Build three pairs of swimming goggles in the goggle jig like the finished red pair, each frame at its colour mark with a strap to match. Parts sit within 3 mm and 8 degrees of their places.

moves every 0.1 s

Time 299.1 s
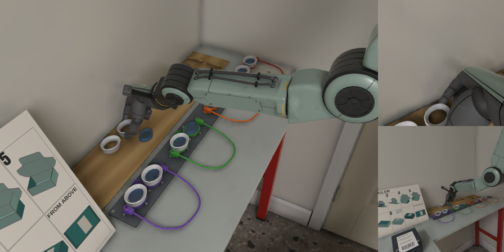C541 R459661440456589490480501598028t520523648i520588650m508552590r487548580e569589379

Rt500499500i500498499
Rt500503500i500495499m500500499r500500499
Rt501508499i501492499m500500496r500500496
hold
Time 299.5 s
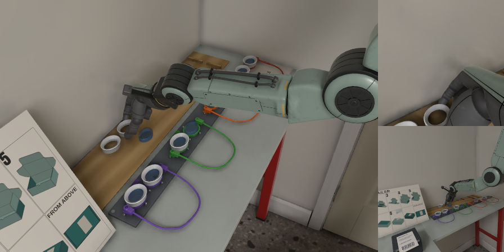C541 R459661440456589490480501598027t520523649i520586650m508552588r487548578e569589379

Rt501510499i501492499m500500496r500500496
Rt500510499i501491499m500500496r500500497
Rm500500496r500500497
Ri501491498m500500496r500501497
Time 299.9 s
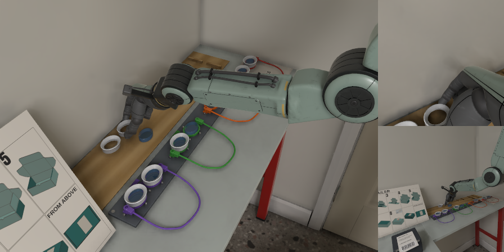C541 R459661440456589490480501598026t520524649i520586650m508553582r487548573e569589379

R500494500m500500496r500501497
R502486500
R510482501m500500497r500501497
R520482501m500501497r500501497
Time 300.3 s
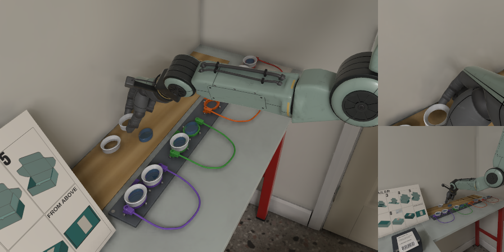C541 R462655440456589490480501598026t520524649i520586650m508553578r487550570e572590378

R528489501
R533496502m500501498r500501498
R535501503
R534501504
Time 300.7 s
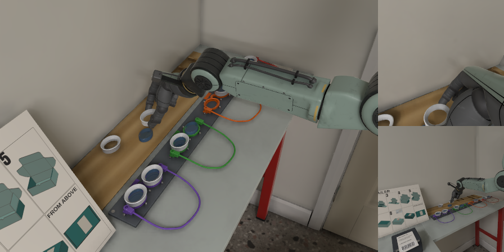C541 R475653441456589490480501598027t520524649i520586650m508554576r487551567e584593373

R535501504
R536501502
R535500498500499500500
R533500494
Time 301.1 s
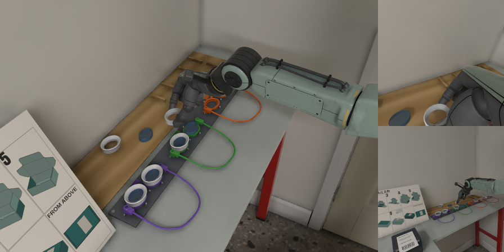C541 R492653441456589489479501598027t520524649i520586650m508554576r487551567e595594367

R528502492
R523504493
R516506495
R509508497
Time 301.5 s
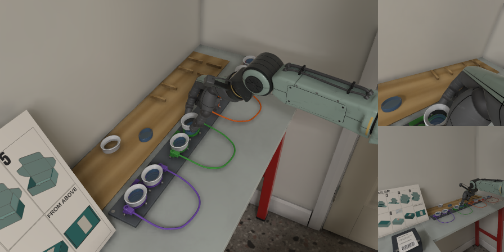C541 R501655439456589489479501598027t520524649i520586650m508554576r487551567e603594361

R503506499
R501502500
hold
hold
Rt499510498r500501500
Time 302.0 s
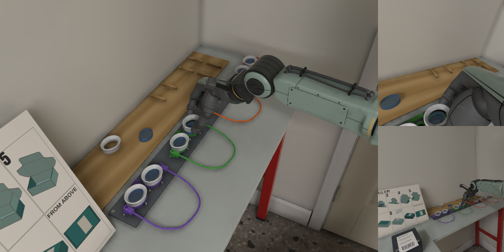C541 R502656439456589489479501598027t520524649i520586650m508554576r487551567e604594361

Rt499512497i501489498
R499500499499498499500
R499500499499497499500t500512498
R500500500499497500500
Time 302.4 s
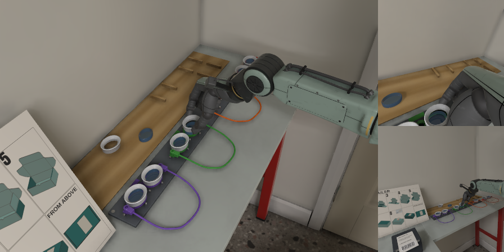C541 R502656438457589487476502597026t519525648i520586650m508554576r487552567e603594361

R500501500499497500500
R500502500499497500500
R500503500
R500503500
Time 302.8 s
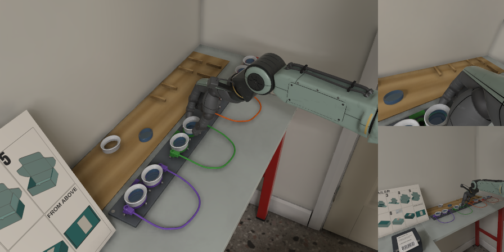C541 R502658438458589484473504596026t519525648i520586650m508554576r487552567e602594361

R500503500
R500504500
R500503500
R500502500
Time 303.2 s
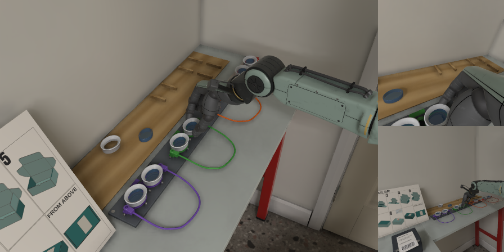C541 R502659438457589485473504596026t519525648i520586650m508554576r487552567e602594361

R500502500
hold
hold
Rt501513498i502488498
R500502500t501514498
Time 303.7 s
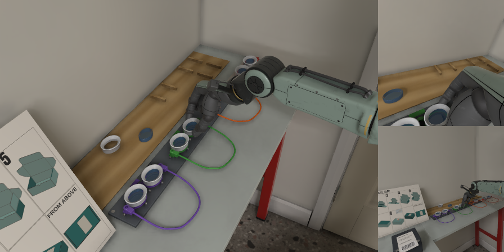C541 R502659438457589485473503596026t519525648i520586650m508554576r487552567e602594362

R500503500
hold
R500503499
hold
R500503500
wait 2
R500501499
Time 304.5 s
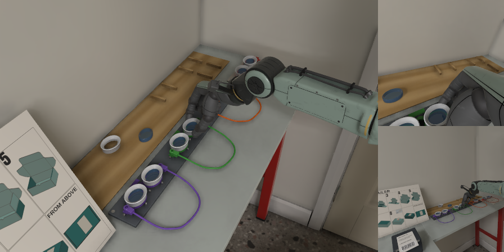C541 R502659438457589485473503596026t520525649i520586650m508554576r487552567e602594362

R500500500t500510498i501491498
R500500500t500503500i500497500
Rt500499500i500501500
hold
Rt500499500
Rt500499500i500501500
Rt500497500i500503500
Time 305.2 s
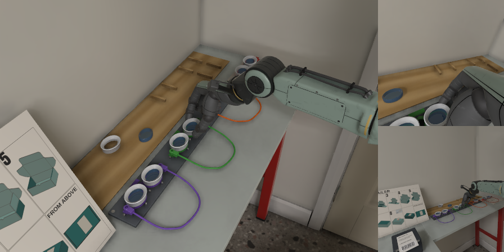C541 R502659438458589485473504596029t520523649i520588650m508554576r487552567e602594362

Rt500493500i500507500m500499504r500498504
Rt500495500m500499507r500497507
Rm500501508r500497508
Rm500500507r500499507
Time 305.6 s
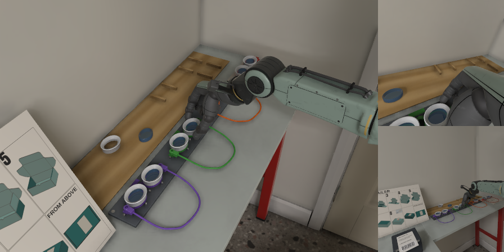C541 R502659438458589485473504596037t520518649i520595650m508554583r487549575e602594362

Rm500500506r500500505
Rm500499505r500500504
hold
Rm500500502
Rm500500501
hold
R500499500
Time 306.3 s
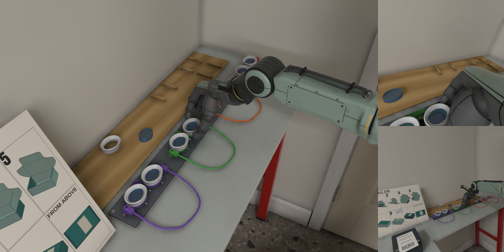C541 R502659438457589485473504596037t520517649i520595650m508553589r487549579e602594362

R500492500
R498486500501499499500
R493484499502496497500
R486486498503492496500t500502500i500499500
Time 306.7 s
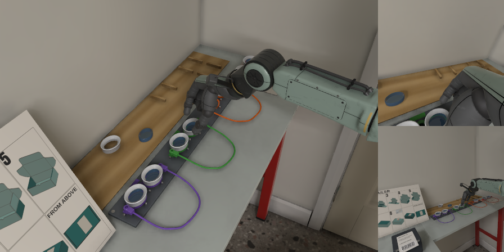C541 R501654438460590485470503595037t520517649i520595650m508553589r487549579e602594362

R482493498504489494500t500504500i500497500
R481499497504488493500t500501500i500499500
R480500497505488494500t500501500i500499500
R481501497505488494500t500505500i500495500m500500499r500500499
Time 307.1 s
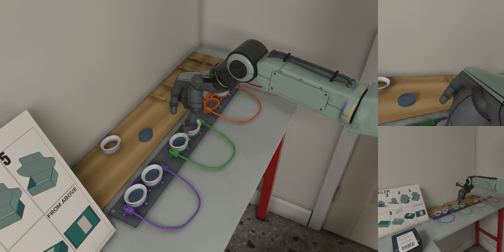C541 R493653437471595485454500589034t520519649i520593650m508553589r487549579e596594367

R482501497504488494500t500501500i500499500m500500501r500500501
R482500497504489494500t500503500i500497500m500500501
R482500497505489494500t500503500i500497500m500499500r500500501
R482501497505488494500t500501500i500499500m500500499
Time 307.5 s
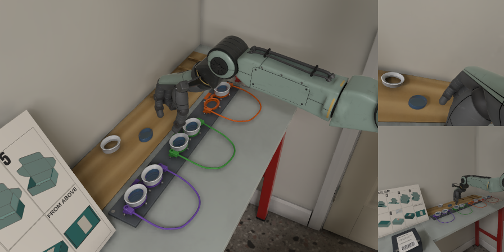C541 R485653435483598488439499579029t520523649i520590650m508552590r487549580e589593371

R481501497504488494500
R481501496504488494500t500504499i500496499r500500499
R481501496505488494500t500501500i500499500m500500501
R482501496505489494500
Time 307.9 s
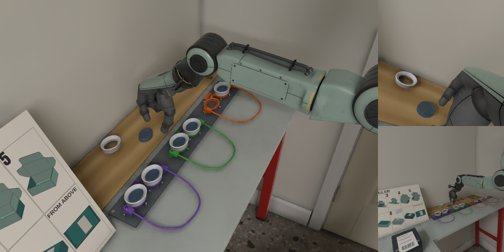C541 R477654434495600493425500566025t520525648i520587649m508552589r487549579e580592376

R484503497504491495500t500504500i500497500m500500499r500500499
R487506497503492496500t499501500i499500500m500501500r500500501
R491506499502494497500t500501500i499500500r500500501
R494503500501496498500t500505499i500495499m500500499r500500499
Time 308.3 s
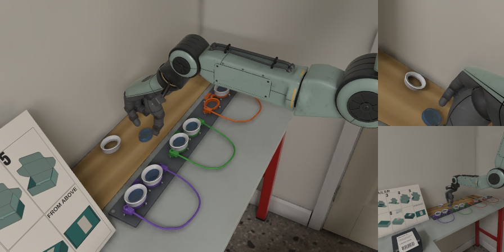C541 R472656433502600498418503557024t520527649i520587650m508553589r487548579e574590379

R498502499t500499500i500499500m500500501r500499500
Rt500502500i500498500m500499500r500500499
Rt500497501i500501501m500500501r500500501
hold
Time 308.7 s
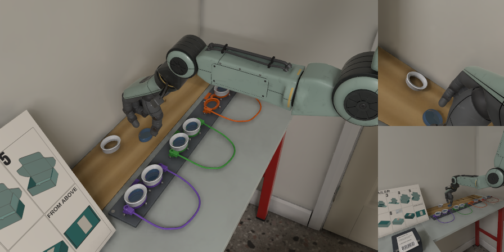C541 R471657433503600499417503555022t520528649i520586650m508552589r487548579e573590379

hold
R499501501
R499502501500500501500
R500503501
R501505501501501501500
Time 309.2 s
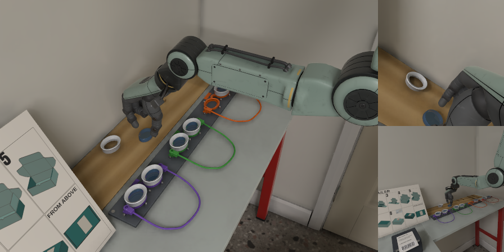C541 R471658433502600499417502555024t520526649i520586650m508552589r487548580e573590379

R501506501
R500505500
R500505500
R500506500
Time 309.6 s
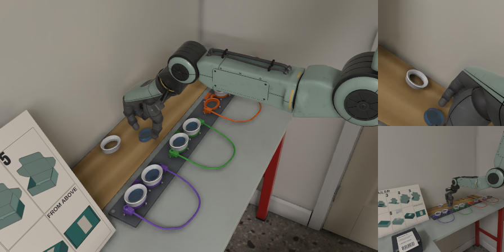C541 R471660434501600499417501556024t520526649i520586650m508552589r487548580e573590379

R500505500
R500503500
hold
R500501500
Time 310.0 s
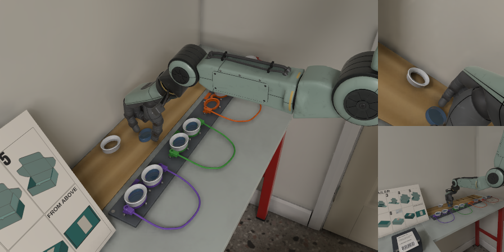C541 R471661434501600499417501556024t520526649i520586650m508552589r487548580e573590379

Rt500500499
R500500500
Ri499500499
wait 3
Ri500500501
hold
hold
R500501500t500499501i500499500
Rt500503501i501495500
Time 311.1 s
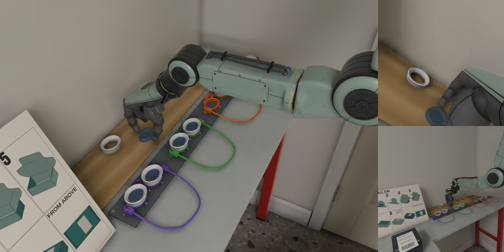C541 R471662434501600499417501556024t520526648i520586650m508552589r487548580e573590379

Rt500504501i501494500
Rt500506500i501494500
Rt500507500i500493500
Rt500507500i500494500
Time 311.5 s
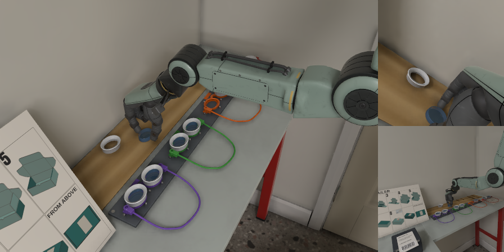C541 R471661434501600499417501556017t520530649i521580651m508552589r487548580e573590379

Rt500502499i500497499
Rt501506498i501494498m500500498r500500498
Rt500507498i501493498m500500496r500500496
Rt500508498i501492498
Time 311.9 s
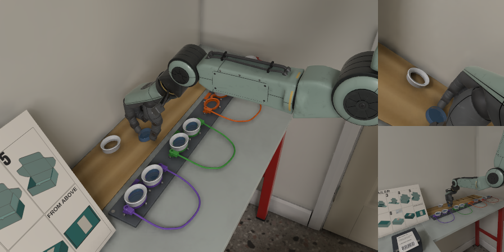C541 R471662434501600499417501556016t520531649i521579650m508553588r487548579e573590379

R501495501m500500496r500500496
R502486502m500500496r500500497
R509482509t501507499i501493499m500500496r500500497
R520486519m500500496r500501497
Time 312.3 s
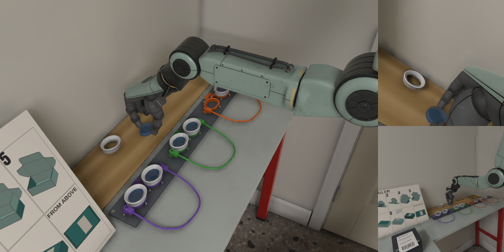C541 R472657435501600500417501556015t519531649i521579650m508553583r487548574e575590379

R527492528499502500500
R530497532499503500500m500501497r500501498
R531500533500502500500
R530500532501502499500
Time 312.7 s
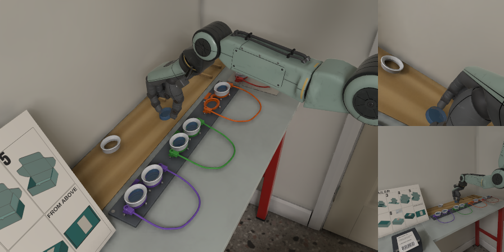C541 R485655449501600499419501558016t519531649i521578651m508554579r487550571e580591380

R532500529500503499500
R535500525500503500500
R538500521501503500500
R540500518501503499500
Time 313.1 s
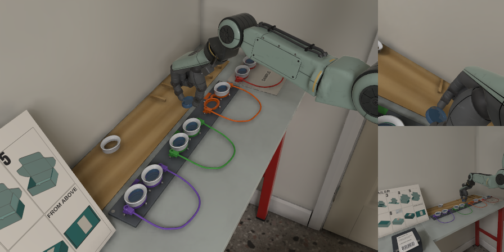C541 R501655460501600499421501562016t519531649i521579651m508554579r487550571e585592381

R536503515500502499500
R527505511
R519508507500501499500
R511509504
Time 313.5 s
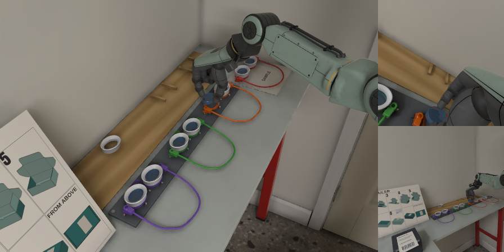C541 R514657465501600499423502563016t519531649i521578651m508554579r487550571e589593379

R504507501
hold
R500500500
hold
hold
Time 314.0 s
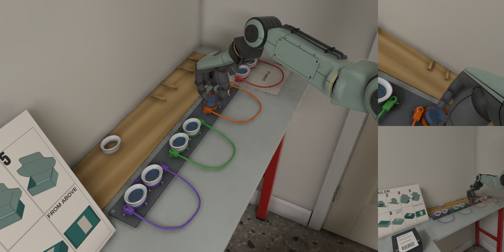C541 R515659466502600499423502564016t519531649i521578651m508554579r487550571e589593379

hold
R500499499
R501500498501501500500
R502501498
R501502498501500501500
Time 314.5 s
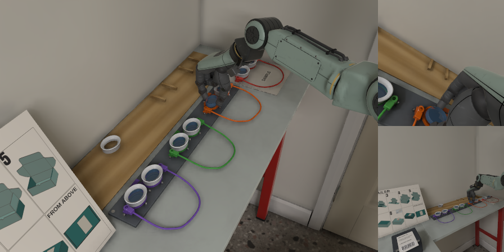C541 R515659465502600500423501564016t519531649i521578651m508554579r487550571e590593378

R501503499
R501503500
R500502500
hold
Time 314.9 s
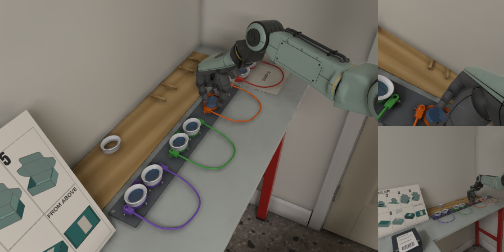C541 R516660465501600500423500564016t519531649i521579651m508554579r487550571e590593377

R500501499
hold
hold
R500500500
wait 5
Rt501504499i500496499
Rt500501500i500499500
Rt500499500i500501500
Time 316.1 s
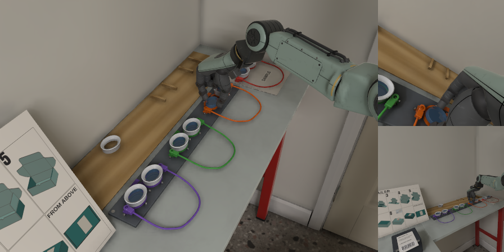C541 R516660465501600500423500564016t519531649i520579651m508554579r487550571e590593377

hold
Rt500499500i500501500
Rt500499500i500501500
Rt500495500i499504500
Rt500493499i499507499m500500502r500499504
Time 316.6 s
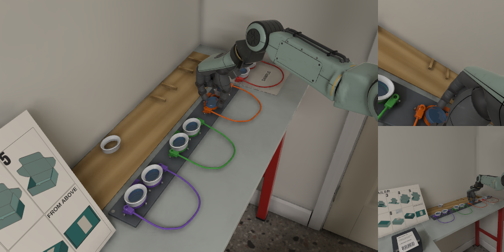C541 R516660465501600500423500564019t519530649i520581651m508554579r487550571e590593377

Ri499505499r500499506
Rt501499500m500497506r500499507
Rt500502500i500499500m500499509r500500505
Ri500499500
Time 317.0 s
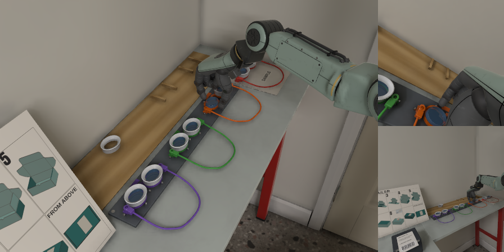C541 R516660465501600500423500564026t519524648i519587650m508552583r487548577e590593378

Rt500502500m500500503
Rm499501502r500500501
hold
R499496499
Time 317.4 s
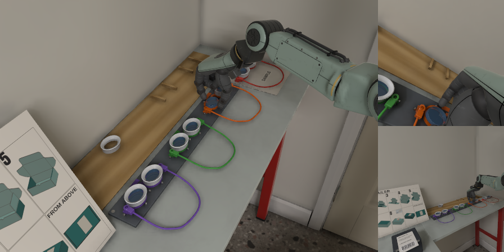C541 R516659465501600500423500564024t519527648i520586650m508553589r487549580e590593378

R499488499m500500501
R494483497499502501500
R481485489497505503500
R470490482496508505500t500498500i500501500
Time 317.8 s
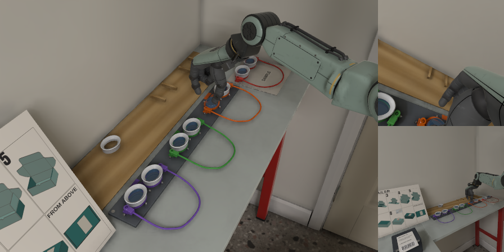C541 R510653462497600498427500568024t519527649i520586650m508552590r487549580e590593377

R466495478496509506500
R465500476496510507500t500498500i500502500
R464502477496510507500
R464502477495509507500t500498500i500502500
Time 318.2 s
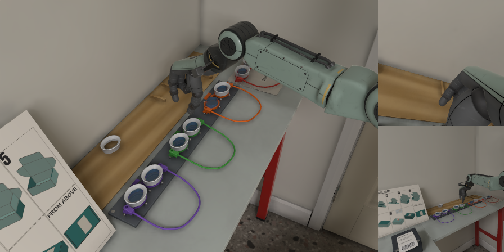C541 R495653452488599493437498578026t519525649i520588650m508552590r487549580e588593375

R464501477495509507500
R464501477496510507500t500497500i500502500
R464499477496510507500
R465500476495510507500t500498500i499502500
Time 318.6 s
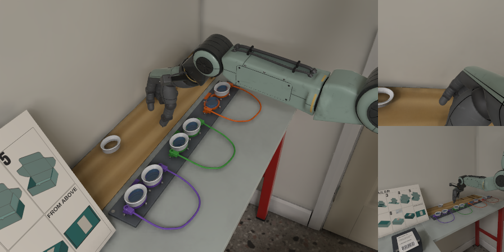C541 R477653441475596489451498587030t519522648i520590650m508552590r487549580e583592375

R465501476495509507500
R465502476496509507500t501498500i500502500
R465502476496510507500t500498500i500502500
R467502477495509507500t500498500
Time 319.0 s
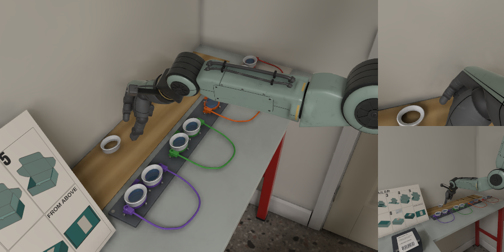C541 R461654430464592487465499594033t519520648i520592650m508552590r487549580e575591375

R472503481496507506500
R479504486497506504500
R487505491498504503500
R493503495499502502500
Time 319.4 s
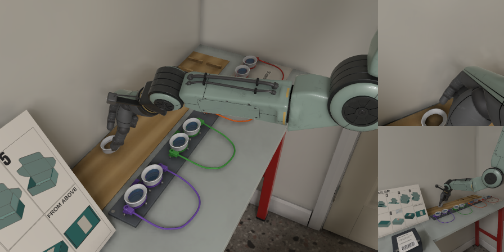C541 R452655425458590486472501596034t519519648i519593650m508552590r487549580e569589375

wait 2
R500500500
hold
R500501500
R500502501
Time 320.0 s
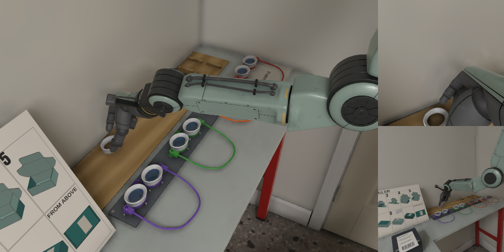C541 R452656424457589486473502596034t519519648i519593650m508552590r487549580e568589375

R499503502
R498504502
R498505501
R499506501
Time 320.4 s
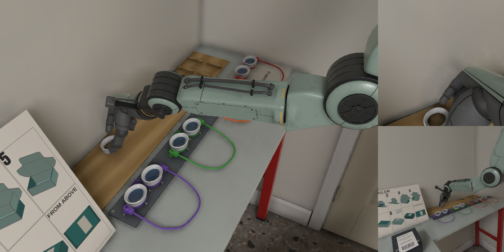C541 R451658425457589486472502596034t519519648i519593650m508552590r487549580e567589376

R499506501
R499505500
R500505500
R500505500
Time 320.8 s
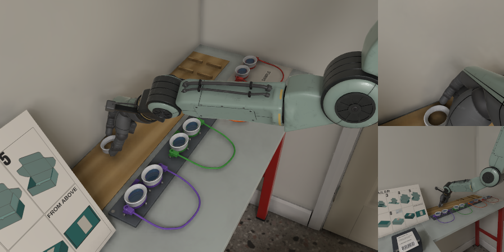C541 R451661425457589486473502596034t519519648i519593650m508552590r487549580e566588376

R500504500
R500504500
hold
R500500500
hold
